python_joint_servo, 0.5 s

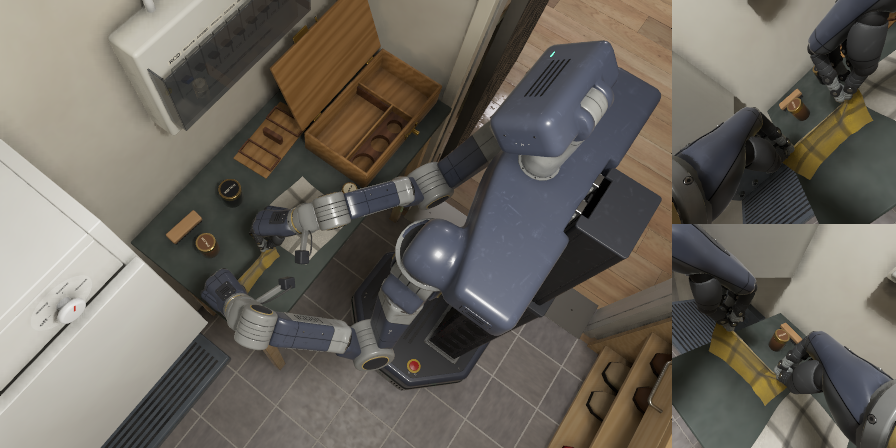R joints -59 46 -7 68 -18 -74 45, 406 309 968, 5 23 -97, 92 37 14, 0, tips 14 45 123, 22 51 126, 5 53 125, -12 47 121, -28 49 110. L joints 85 29 -37 106 53 -93 -37, 399 438 967, 14 -2 -99, -98 17 -14, 0, tips 12 -46 122, 21 -46 124, 4 -50 126, -13 -47 122, -28 -49 110. Torso joints 611. Base. Camera 65 541 2120, 20 -30 -93, -79 -61 3
right.servo_j([-1.028, 0.810, -0.114, 1.185, -0.313, -1.287, 0.785])
right.gripper.move(0.000)
right.move_thumb(0.014, 0.045, 0.123)
right.move_index(0.022, 0.051, 0.126)
right.move_middle(0.005, 0.053, 0.125)
right.move_ring(-0.012, 0.047, 0.121)
right.move_little(-0.028, 0.049, 0.110)
left.servo_j([1.486, 0.498, -0.646, 1.844, 0.928, -1.624, -0.642])
left.gripper.move(0.000)
left.move_thumb(0.012, -0.046, 0.122)
left.move_index(0.021, -0.046, 0.124)
left.move_middle(0.004, -0.050, 0.126)
left.move_ring(-0.013, -0.047, 0.122)
left.move_little(-0.028, -0.049, 0.110)
torso.move(0.611)
base.move(0.000, 0.000, 0.000)

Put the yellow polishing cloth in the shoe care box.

right.servo_j([-0.979, 0.741, -0.120, 1.381, -0.313, -1.360, 0.692])
right.move_thumb(0.021, 0.082, 0.099)
right.move_index(0.018, 0.025, 0.113)
right.move_middle(0.005, 0.041, 0.119)
left.servo_j([1.435, 0.490, -0.643, 1.944, 0.947, -1.638, -0.556])
left.move_thumb(0.021, -0.079, 0.101)
left.move_index(0.018, -0.025, 0.113)
left.move_middle(0.005, -0.037, 0.118)
left.move_little(-0.028, -0.050, 0.110)
